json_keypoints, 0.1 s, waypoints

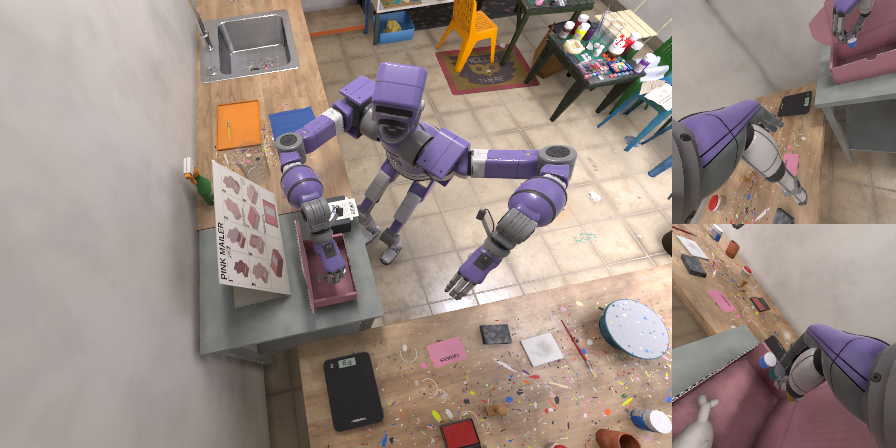R 581 162 121, 23 6 -97, 30 95 13, 8, tips 15 36 124, 20 61 125, 5 58 125, -12 52 120. L 340 456 168, 0 0 -100, -100 0 0, 96, tips 15 12 123, 21 -106 124, 4 -106 125, -13 -107 122. Base. Camera 776 397 1065, -31 -33 -89, -69 73 -3
{"right": {"points": [553.4, 154.4, 237.3, 577.1, 148.6, 119.0, 585.6, 175.4, 122.7], "thumb": [14.8, 35.8, 123.5], "index": [19.6, 60.8, 124.6], "middle": [5.0, 57.6, 125.2], "ring": [-12.0, 51.9, 120.2]}, "left": {"points": [339.9, 455.7, 287.9, 281.7, 455.5, 168.0, 397.7, 455.6, 167.8], "thumb": [15.0, 12.0, 123.1], "index": [21.1, -105.6, 124.2], "middle": [4.0, -106.2, 125.3], "ring": [-12.6, -106.9, 121.5]}, "base": [0.0, 0.0, 0.000]}

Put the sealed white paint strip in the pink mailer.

{"right": {"points": [554.7, 154.6, 224.3, 579.9, 152.4, 106.6, 585.9, 171.3, 109.2], "thumb": [17.1, 64.9, 109.5], "index": [19.8, 41.3, 116.1], "middle": [4.6, 46.7, 120.3], "ring": [-12.0, 51.0, 120.3]}, "left": {"points": [339.5, 456.2, 287.5, 281.6, 456.0, 167.5, 397.6, 456.2, 167.6]}, "base": [-0.5, 0.4, 0.000]}
